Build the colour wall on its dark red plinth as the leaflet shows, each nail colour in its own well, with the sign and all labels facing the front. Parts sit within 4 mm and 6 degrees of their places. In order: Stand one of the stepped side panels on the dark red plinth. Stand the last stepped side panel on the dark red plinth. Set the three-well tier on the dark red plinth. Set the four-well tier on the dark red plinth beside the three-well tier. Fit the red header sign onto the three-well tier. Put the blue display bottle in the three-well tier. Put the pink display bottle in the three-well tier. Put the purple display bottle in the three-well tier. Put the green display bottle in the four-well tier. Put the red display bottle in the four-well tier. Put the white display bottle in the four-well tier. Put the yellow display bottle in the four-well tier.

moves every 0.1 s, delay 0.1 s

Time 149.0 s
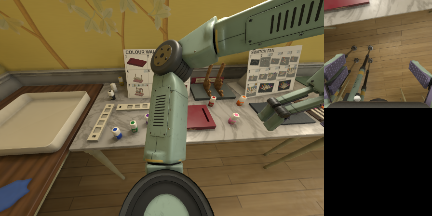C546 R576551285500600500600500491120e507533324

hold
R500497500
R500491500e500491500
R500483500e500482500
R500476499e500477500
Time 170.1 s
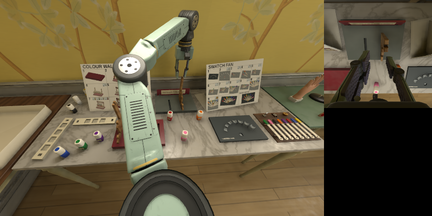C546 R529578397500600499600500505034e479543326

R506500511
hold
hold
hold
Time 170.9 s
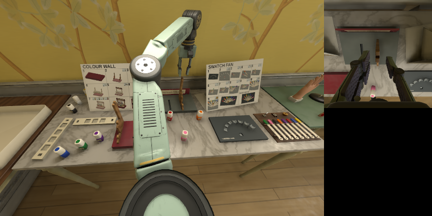C546 R533579402500600500600500506034e487544329

R498520501
R499522500
R500521500
R500519500
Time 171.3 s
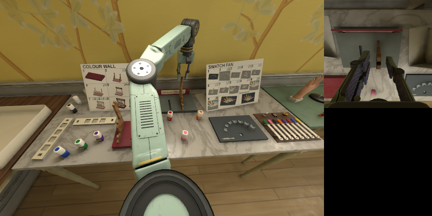C546 R532587402500600500600500506034e484547329

R499514499
R499507499
hold
hold
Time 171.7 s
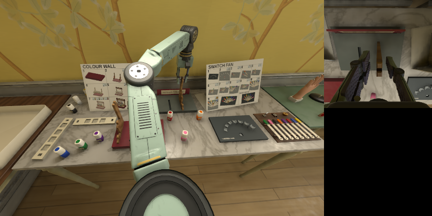C546 R532592402500600500600500506034e481550330

R501500500500500500466
hold
R500500500
hold
hold
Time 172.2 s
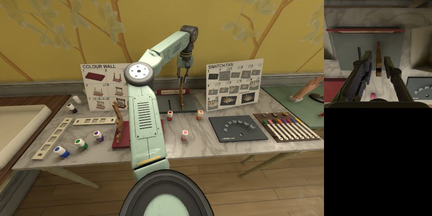C546 R532592402500600500600500506022e481550330

hold
hold
hold
hold
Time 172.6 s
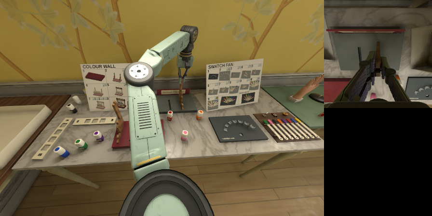C546 R532592402500600500600500506009e481550329

hold
hold
hold
R500489500
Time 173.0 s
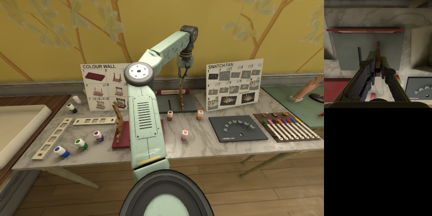C546 R532592402500600500600500506009e481550329

R500477499
R499465497
R496460493
R487464480501500501500
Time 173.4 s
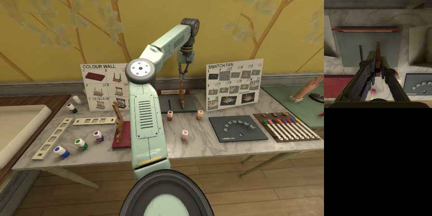C546 R532583402500600500600500506009e483546329

R478476465502500501500
R473484456503500500500e444481471
R473490454503500500500
R474495454503500500500
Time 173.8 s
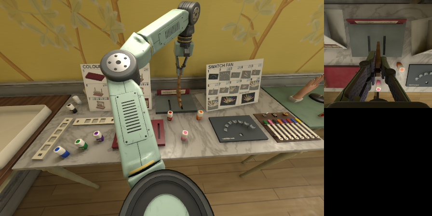C546 R524571388499600504600500506009e468537320

R472497454503500500500
R471499455502499500500e457509471
R471501455502499501500e459514471
R472504456
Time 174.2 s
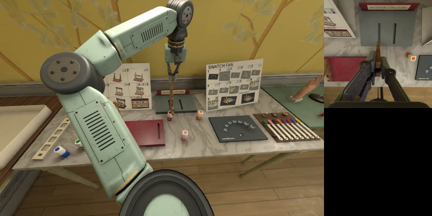C546 R510570366499599512600500506009e442537302

R472507456500500500500
R474515461
R476523467e473511466
R484524478e482507475
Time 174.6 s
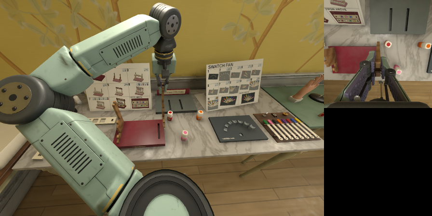C546 R499573350498599514600501506009e431541290

R491522487e489508486
R497513496
hold
hold
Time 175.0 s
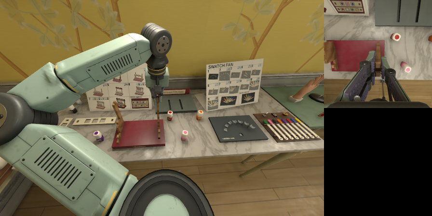C546 R495582344499599513600501506009e426544283

R500500499
hold
R500502499
R500505498
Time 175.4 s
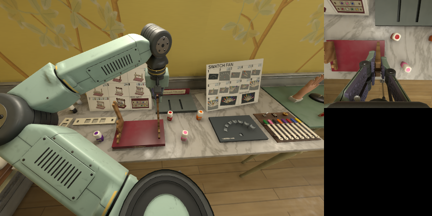C546 R495582343499599512600501506009e425544283

R500506498
R500505498
R500503498
R500503497
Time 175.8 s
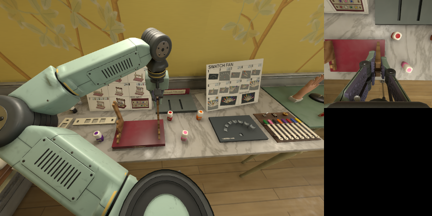C546 R495584342499599512600501506009e425545282

R500503497
R500504499499500500500
R499504502497500500500
R499505503
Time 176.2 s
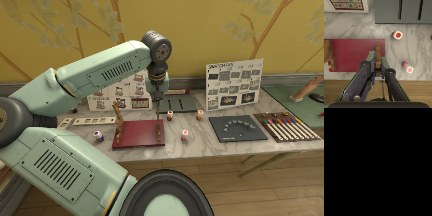C546 R494586342499599512600501506009e424546282

R499504502497500500500
R499504503497500500500
R500504503496500500500
R500505504496500500500
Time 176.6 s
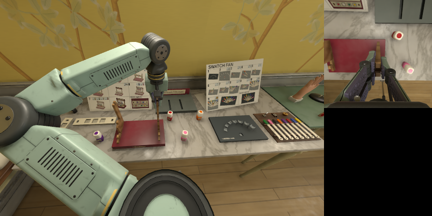C546 R494588344499600509600500506009e425547284

R500504503497500500500
R500504503497500500500
R500504503497500500500
R500504504497500500500
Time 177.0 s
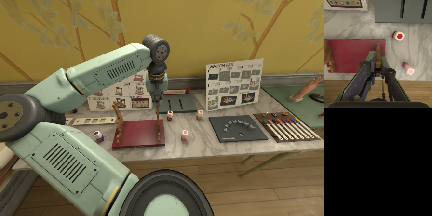C546 R494590345499600505600500506009e426547286

R500504503497500500500
R500504503497500500500
R500504502
R500503501
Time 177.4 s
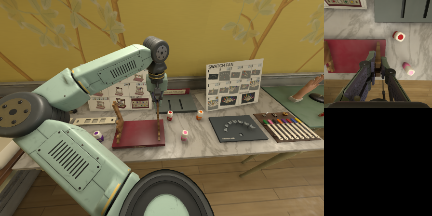C546 R494592347499600501600501506009e427548289

R500501500499500500500
hold
hold
R500500500
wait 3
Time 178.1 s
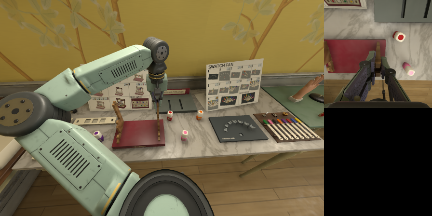C546 R494592347499600500600501506009e427549289

R500500500500500500517
hold
hold
hold
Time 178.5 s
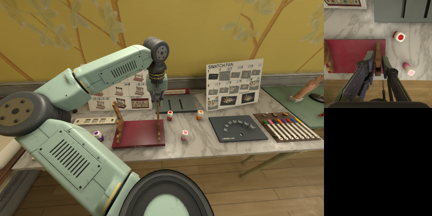C546 R494592347499600500600501506020e427549289

hold
hold
hold
hold
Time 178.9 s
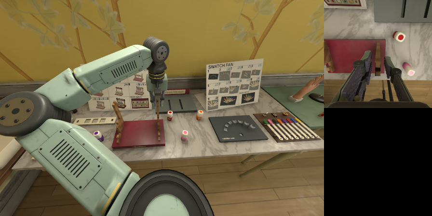C546 R494592347499600500600501506026e427549289

R500489499
R499477499
R497464499
R493457500
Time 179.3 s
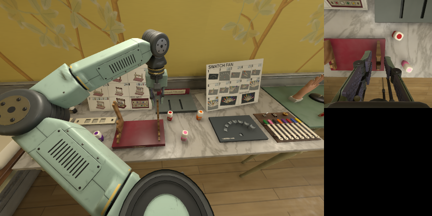C546 R494585347499600500600501506026e428546289

R481465502500497500500
R469479504500493500540
R466489505500488500540
R470495504500484500540e495495485
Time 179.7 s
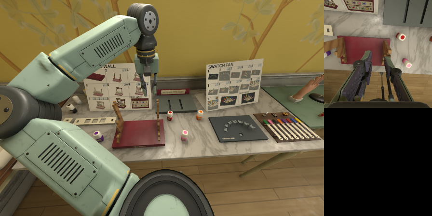C546 R484572348500600501599500514027e428542285

R470498504499482501540e495494484
R466500505500482501537e495497485
R463501505500482500500e494500486
R462501506500482500500e494501487
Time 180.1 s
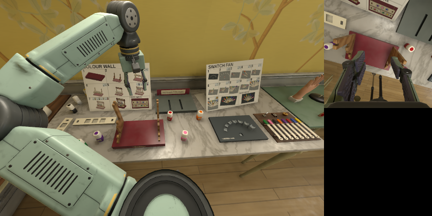C546 R470571350500600500592500539059e425540279

R460502506500482500500e495501488
R459505505500482501500
R461507505500482501500
R463509504500481500500
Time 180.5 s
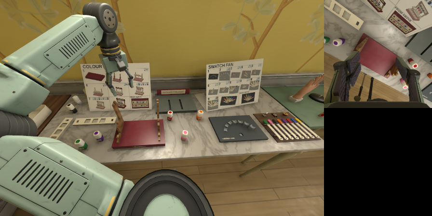C546 R450573353500600499575501566074e422541272

R465512504501481500500
R466514503501482501500
R465518503500482501500
R463523503500482500500
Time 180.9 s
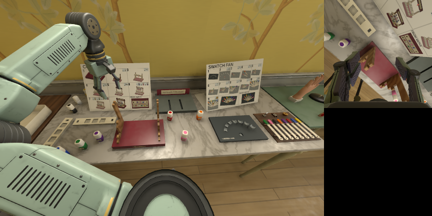C546 R437578354500600500556500583074e421543270

R464528502500482500500
R467531499500482500500
R473532498501482501500
R475535497501482501500
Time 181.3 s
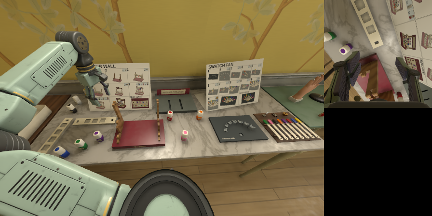C546 R421591355501600499531500595074e418549267

R479533498500482500500
R481530498500482500500
R483526498500484501500
R485523499500488501500
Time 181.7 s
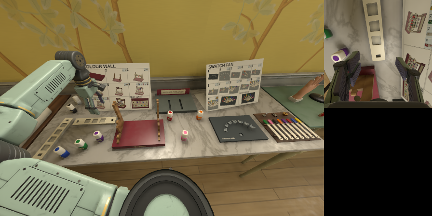C546 R412605354500600500504500600074e415555264

R489520500500494500500
R491519500500498500500
R495511500
R498503500
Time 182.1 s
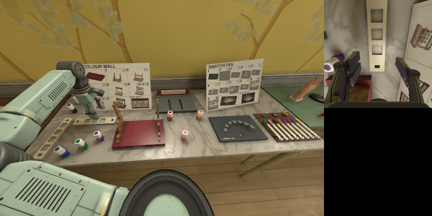C546 R407614354500600499496501600074e414560264

hold
R500500500
R500502500
R500512500501500500500
R500523499
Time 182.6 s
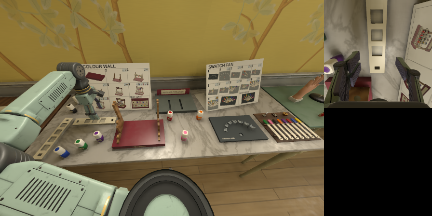C546 R407616354500600500496500600074e414561264

R500530498
R500531497
R500527498
R500521499
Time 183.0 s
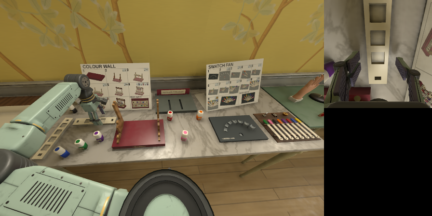C546 R407627353500600500496500600074e413566262

R500512500
hold
hold
R500500500500500500460
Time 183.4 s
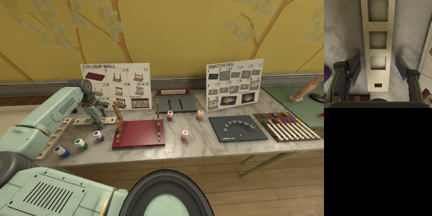C546 R407632353500600500496500600074e412569262

R500500500500500500460
R500500500500500500460
R500500500500500500460
R500500500500500500460
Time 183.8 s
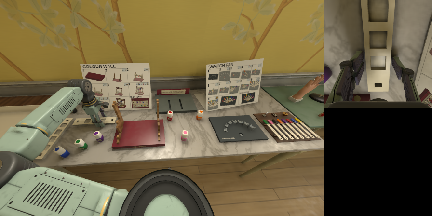C546 R407632353500600500496500600055e412569262

R500500500500500500460
R500500500500500500490
R500500500500500500490
R500500500500500500490
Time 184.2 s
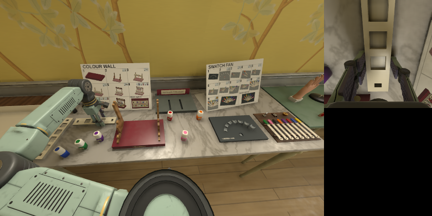C546 R407632353500600500496500600049e412569262

hold
hold
hold
R501489500
R501477500
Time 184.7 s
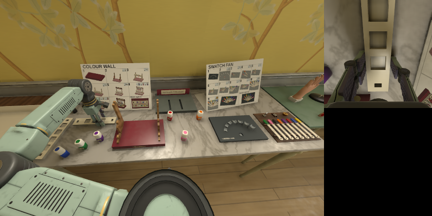C546 R407632353500600500496500600049e412569262

R500463500
R500455499
R503452492
R508454481
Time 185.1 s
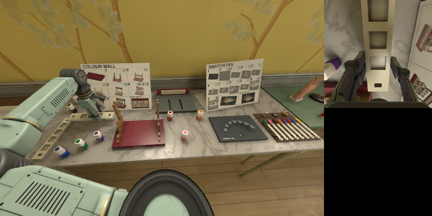C546 R407617352500600501496499600049e413561262

R512464469
R516475459
R519486455499499499500
R523491454
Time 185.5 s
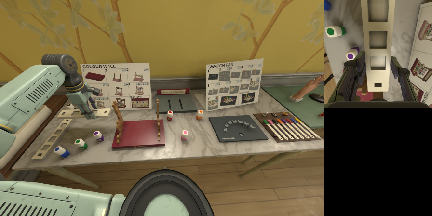C546 R413600337500600501496499600049e414552245

R529494460e505492462
R536495468e506492470
R544496480e505492485
R549497493499500498500e503491501
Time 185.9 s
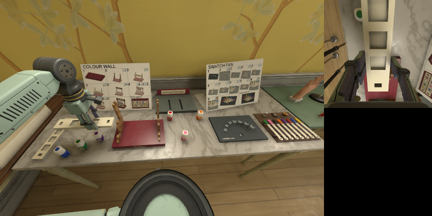C546 R425598323500600501495499600049e416550233

R551499503
R551500511
R549501517
R550501520e497503542
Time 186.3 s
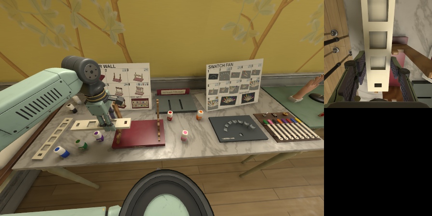C546 R446597323501600500495500600049e417545237

R548502520e498506544
R547503519
R543503517e505498539
R536505514e502510537
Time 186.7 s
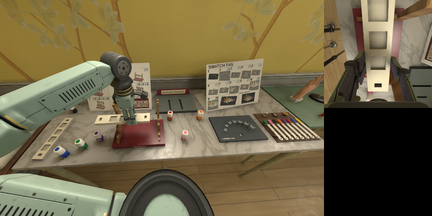C546 R470598332501600500495501600049e418544260

R524510510e501513527
R515512506e501509516
R507507502
hold
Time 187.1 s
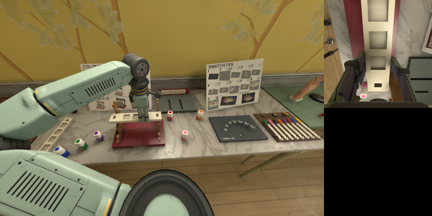C546 R479601335501600500495500600049e418548268

R500500500
hold
hold
R500502499
R500505499500499501500
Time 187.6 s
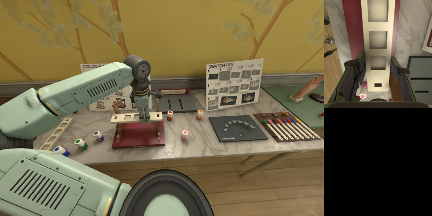C546 R480602336502600500495500600049e418548269

R500506499
R500505500
R500504501
R500504501
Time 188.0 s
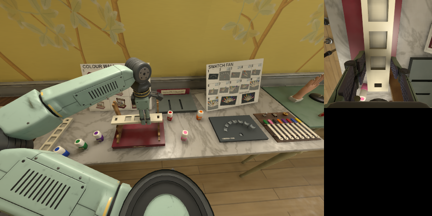C546 R480604335501600500494500600049e418549269

R500504500
R500504500
R500505501
R500505500
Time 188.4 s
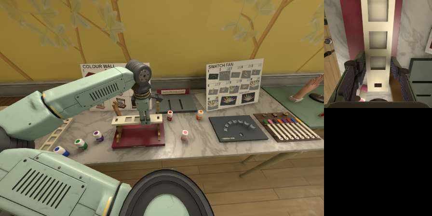C546 R480606336501600500494500600049e418549269

R500505500
R500505500
R501504500
R501503500
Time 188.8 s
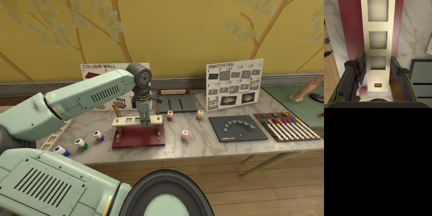C546 R480609336501600500494500600049e418550269

R500502500
R500502500
hold
hold
R500500500500500500500
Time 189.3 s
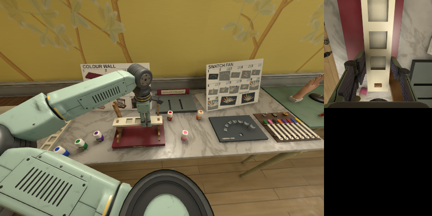C546 R480609336500600500494500600049e418550270

hold
hold
hold
R500500500500500500515
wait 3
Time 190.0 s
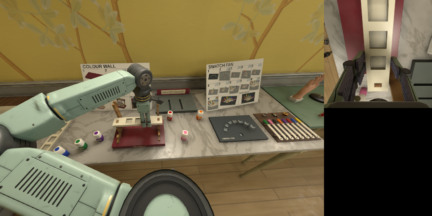C546 R480609336500600500494500600056e418550270

hold
hold
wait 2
R500490501500500499500
R498480500500499499500
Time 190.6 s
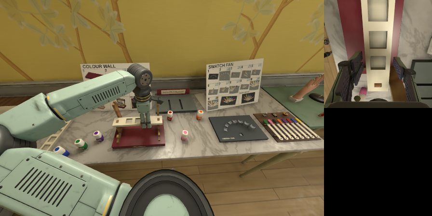C546 R480609336500600500494500600064e418550269

R489476493500498500500
R479478486500495500461
R473485482500489500500
R471493482500484500500
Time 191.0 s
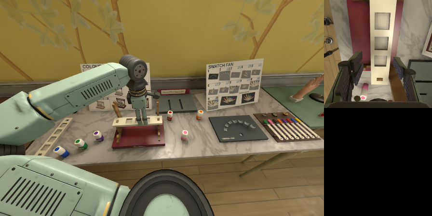C546 R474599332501600501488499599060e417547259

R467498481499482500500
R463501479499482500500
R456503480500483500500
R451504483500485500500
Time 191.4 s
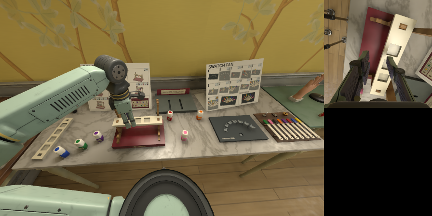C546 R458598323501600501462500592027e415549241

R448506488499487500500
R448507492499488501500
R451506495499487501500
R453506497500486501500
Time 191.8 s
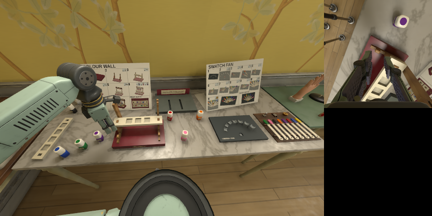C546 R438600318501600501446500584025e415553231

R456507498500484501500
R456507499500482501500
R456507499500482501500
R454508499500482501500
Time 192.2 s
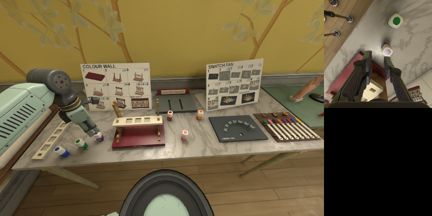C546 R418603317501600501427501569025e415555227

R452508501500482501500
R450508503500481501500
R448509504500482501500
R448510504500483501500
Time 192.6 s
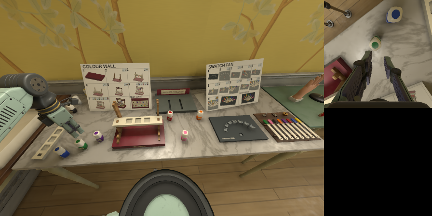C546 R394607317501600500409501543025e414557231

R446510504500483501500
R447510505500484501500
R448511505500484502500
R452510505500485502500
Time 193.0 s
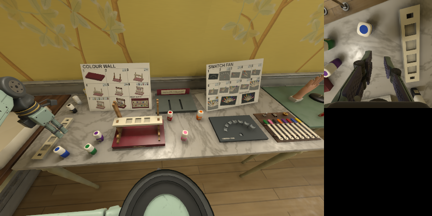C546 R371612319502600500402501518025e412560241

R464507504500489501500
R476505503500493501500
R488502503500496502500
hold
